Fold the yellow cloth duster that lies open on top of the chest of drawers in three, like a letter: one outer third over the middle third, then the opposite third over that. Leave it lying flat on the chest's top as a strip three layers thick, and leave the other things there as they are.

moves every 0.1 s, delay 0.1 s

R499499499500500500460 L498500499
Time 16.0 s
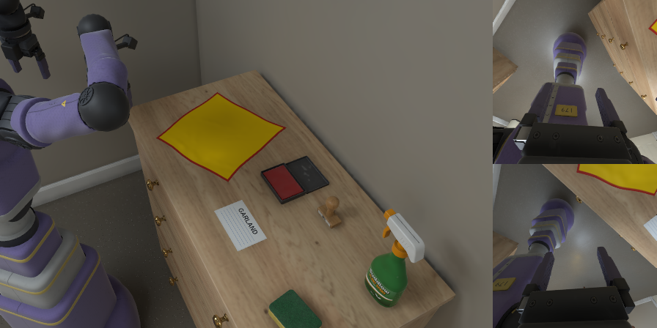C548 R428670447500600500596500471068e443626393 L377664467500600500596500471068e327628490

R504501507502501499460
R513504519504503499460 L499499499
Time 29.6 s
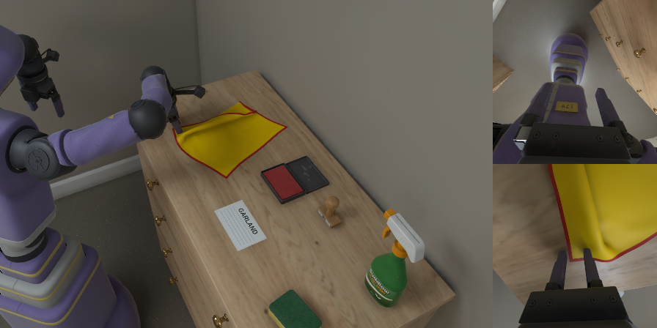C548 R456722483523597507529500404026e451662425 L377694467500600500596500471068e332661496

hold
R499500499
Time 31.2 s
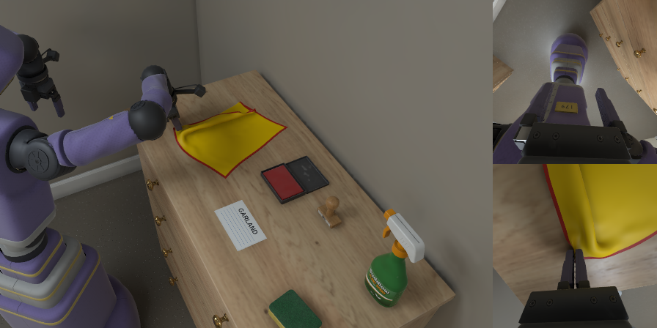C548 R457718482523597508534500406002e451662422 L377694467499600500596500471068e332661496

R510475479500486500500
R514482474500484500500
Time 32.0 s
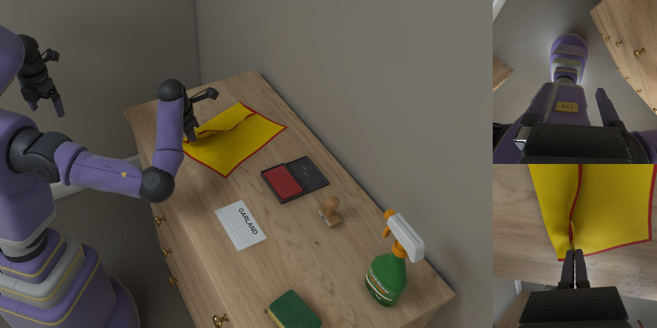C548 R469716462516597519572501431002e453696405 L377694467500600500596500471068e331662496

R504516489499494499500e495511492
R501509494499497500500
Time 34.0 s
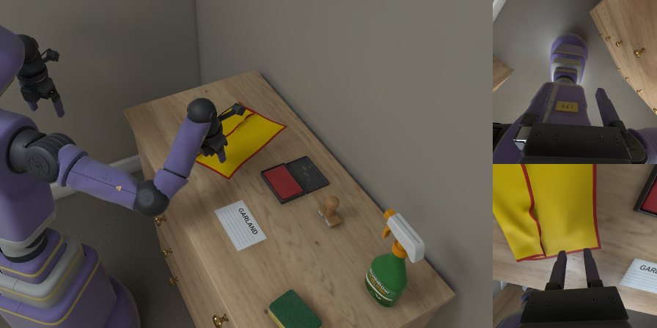C548 R489714445515597519577501436026e451697399 L377694467500600500596500471068e332662496

R513506488
R506503493
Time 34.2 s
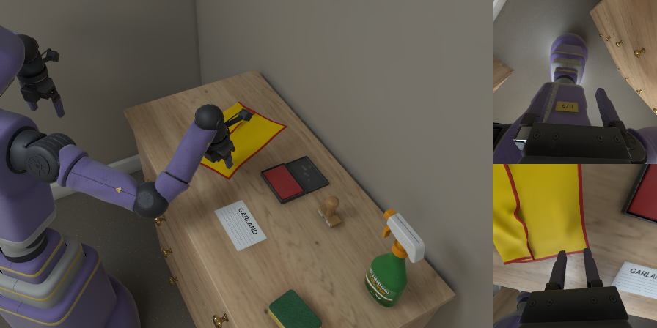C548 R492715443515597519577501437026e451698399 L377694467500600500596500471068e331662496

R501501497
hold
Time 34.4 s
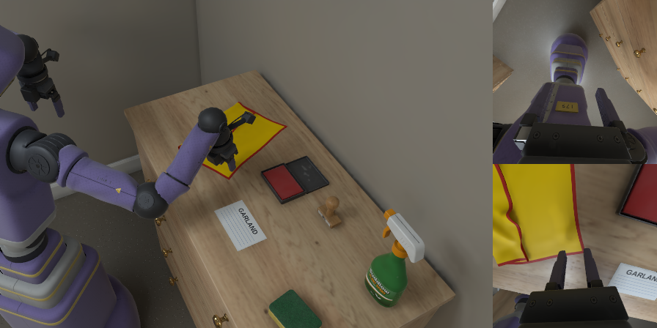C548 R493716442515597519577500436026e451698399 L377694467500600500596500471068e331662496

hold
R501507497500497500500
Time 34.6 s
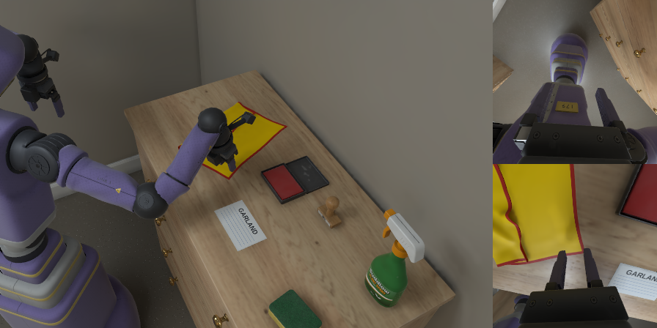C548 R493716442516597519577500436026e451698399 L377694467500600500596500471068e331662496

R502514496500494500500
R501515497500495500500
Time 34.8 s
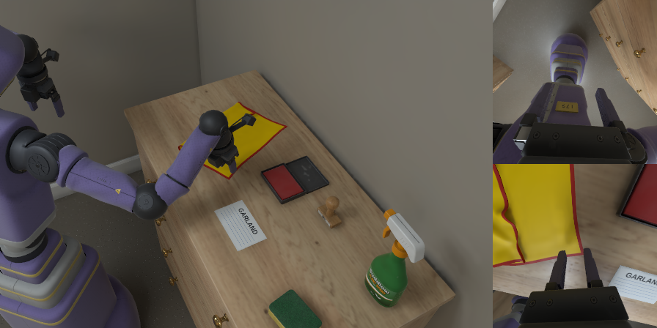C548 R494719442514597520580500440026e450700398 L377694467500600500596500471068e331662496

R499511498
R498506499
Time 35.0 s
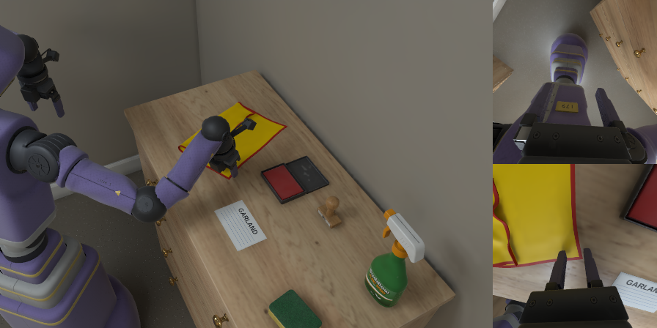C548 R494722441514597520581500441026e450701398 L377694467500600500596500471068e331662496

hold
hold
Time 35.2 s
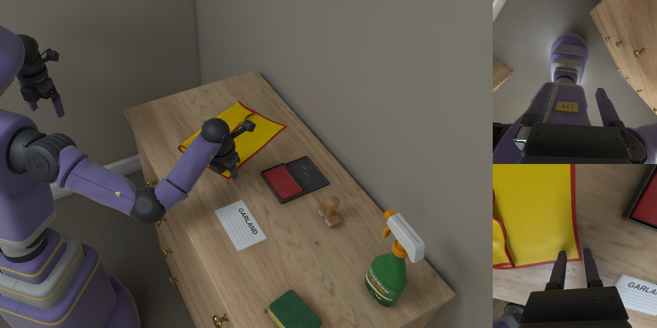C548 R494722441514597520581500441026e450701398 L377694467500600500596500471068e331662496

hold
R499500499500500500474
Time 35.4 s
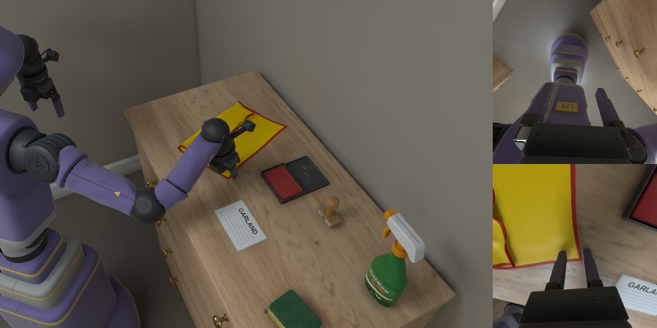C548 R494722441514597520581500442026e450701398 L377694467500600500596500471068e332662496

hold
hold
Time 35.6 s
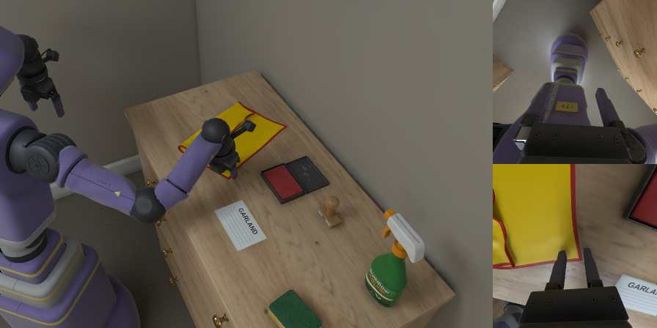C548 R494722441514597520581500442015e450701398 L377694467500600500596500471068e332662496

hold
hold
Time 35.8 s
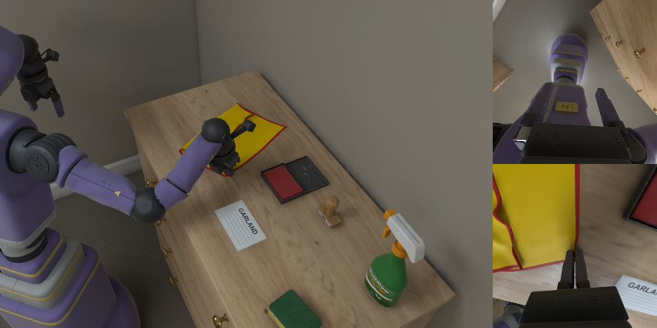C548 R494722441514597520581500442002e450701398 L377694467500600500596500471068e332662496

R498501499
hold
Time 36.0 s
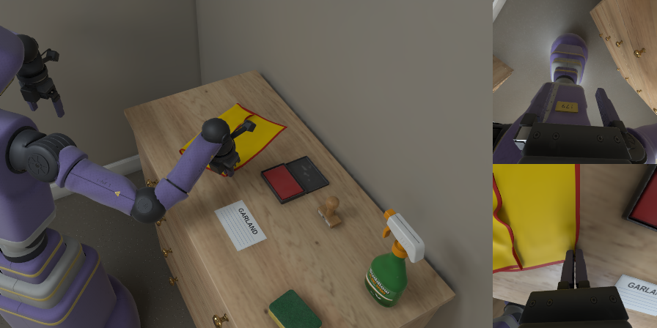C548 R494722441514597520581500442002e450701398 L377694467500600500596500471068e332662496

hold
hold
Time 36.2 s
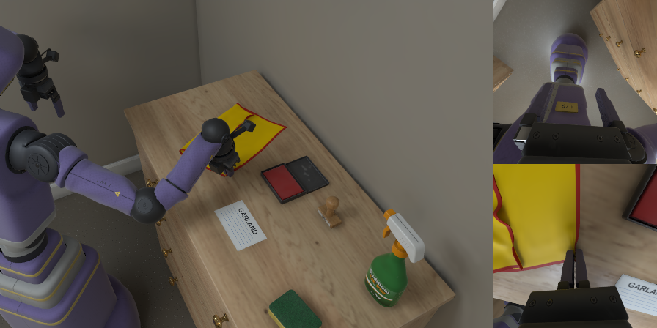C548 R494722441514597520581500442002e450701398 L377694467500600500596500471068e332662496

hold
R495490501499501500500
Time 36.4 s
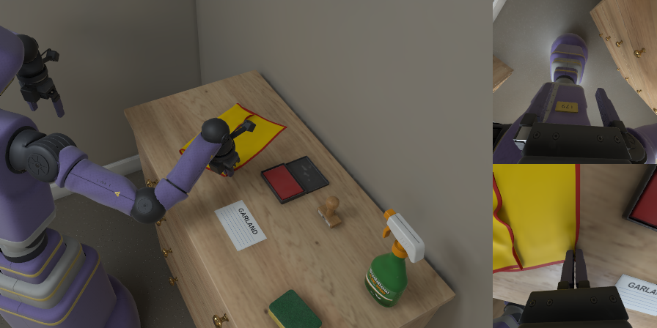C548 R494722441514597520581500442002e450701398 L377694467500600500596500471068e332662496

R491477505
R484470510500501500500
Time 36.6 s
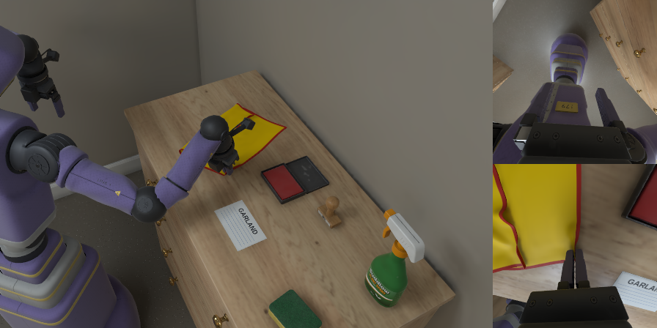C548 R492716443515597519580500441002e451699399 L377694467499600500596501471068e332662496

R477470514500502500500
R471475518500502500500
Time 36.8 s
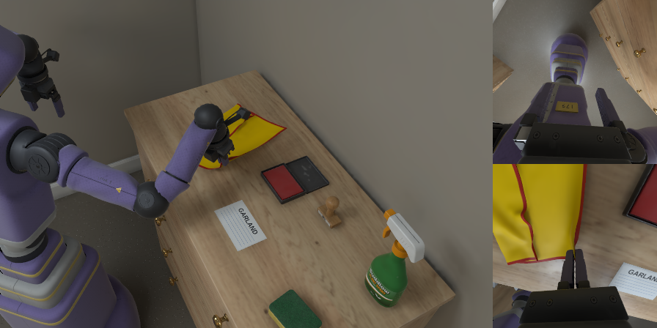C548 R488711446515597519580499439002e452697400 L377694467500600500596500471068e331662496

R468482521500502500500
R467491523501502501500
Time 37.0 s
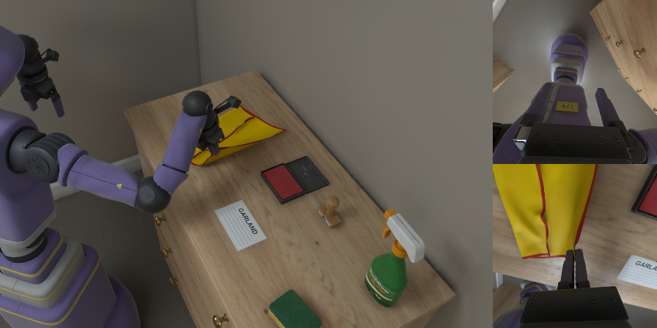C548 R481707451516597518579498438002e453694401 L377694467500600500596500471068e331662496

R466499523501502501500
R466507522501503501500
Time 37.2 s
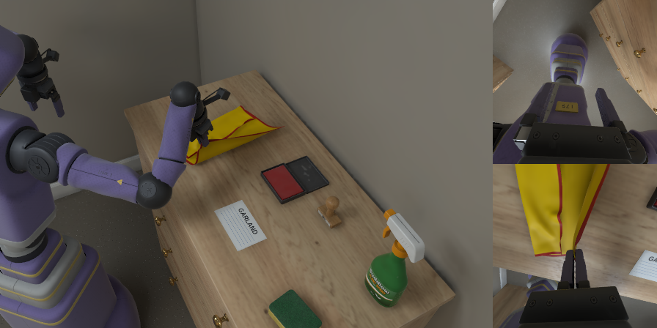C548 R474707456516597518577499437002e453692402 L377694467500600500596500471068e332662496

R467513521501503501500
R472519517
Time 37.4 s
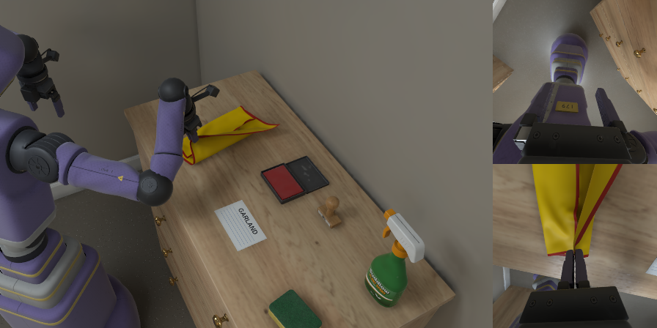C548 R467710461517597518576499435002e453691403 L377694467500600500596500471068e332661496

R478522513500501501500
R484520509
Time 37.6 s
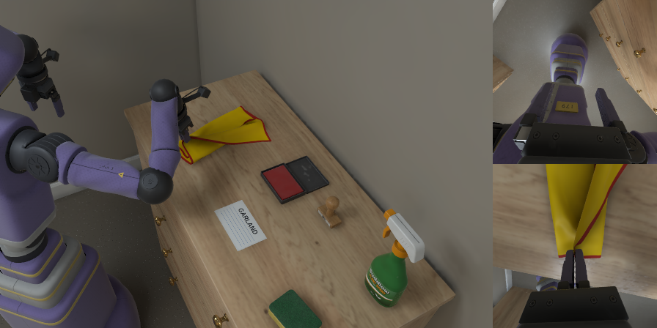C548 R462715464517597517575499434002e454690404 L377694467500600500596500471068e332661496

R489516505
R494509502
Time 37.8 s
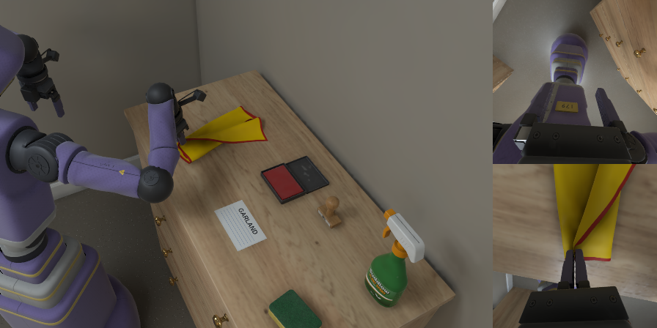C548 R460719466516597517575499434002e454690404 L377694467500600500596500471068e332661496

R497502500
hold
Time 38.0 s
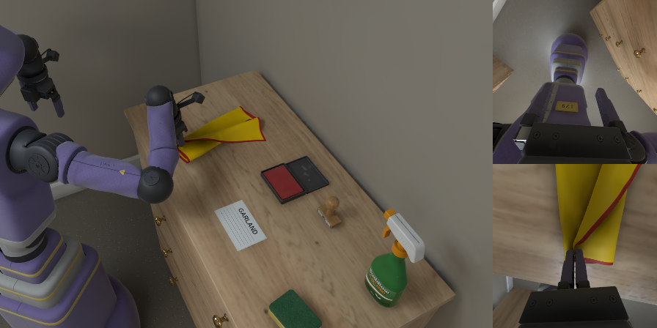C548 R460720466516597517575499434002e454690404 L377694467500600500596500471068e332661496

R499499499500501500500
R499499499
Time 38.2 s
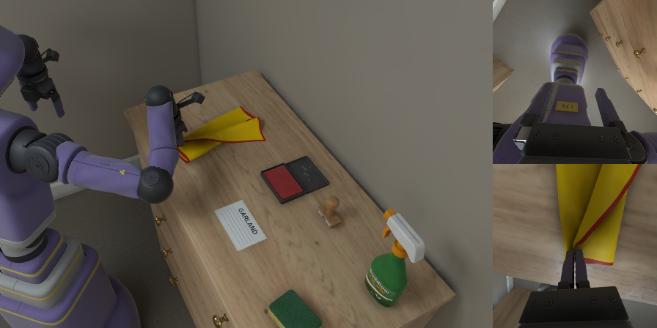C548 R460720466516597517575499434002e454690404 L377694467500600500596500471068e332661496

hold
R498499499500500500524
